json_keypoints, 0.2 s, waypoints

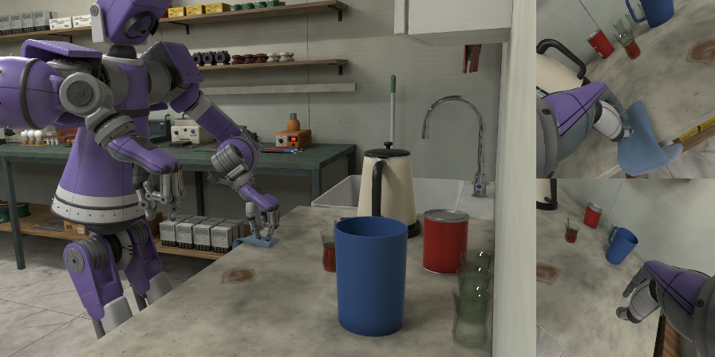R 389 -371 205, 0 0 -100, 98 20 0, 11, tips 15 28 124, 15 65 125, 7 43 74, -10 40 66. L 350 92 17, 0 0 -100, -100 2 0, 4, tips 15 -33 124, 16 -60 125, 6 -44 74, -10 -40 66. Camera 888 -1010 415, -42 89 -20, 91 42 -4
{"right": {"points": [389.1, -370.9, 324.8, 374.1, -373.9, 204.8, 404.6, -367.5, 204.8], "thumb": [15.0, 28.1, 124.0], "index": [15.2, 65.3, 125.1], "middle": [6.5, 43.2, 74.2], "ring": [-9.9, 40.5, 65.7]}, "left": {"points": [350.3, 92.5, 136.8, 338.1, 92.3, 16.8, 362.2, 91.7, 16.8], "thumb": [14.8, -32.6, 124.5], "index": [15.5, -59.9, 125.4], "middle": [6.5, -43.7, 74.4], "ring": [-9.8, -40.1, 66.3]}}

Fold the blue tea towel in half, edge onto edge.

{"right": {"points": [389.2, -370.9, 324.6, 374.1, -373.9, 204.6, 404.7, -367.5, 204.6], "thumb": [15.0, 28.2, 124.0], "index": [14.3, 65.7, 124.9], "middle": [6.5, 43.1, 74.3], "ring": [-9.9, 40.8, 66.1]}, "left": {"points": [350.4, 92.5, 136.0, 337.9, 92.3, 16.0, 362.3, 91.7, 15.9], "thumb": [14.3, -32.6, 124.5], "index": [14.7, -60.9, 125.5], "middle": [6.4, -43.6, 74.5], "ring": [-9.9, -40.2, 66.9]}}
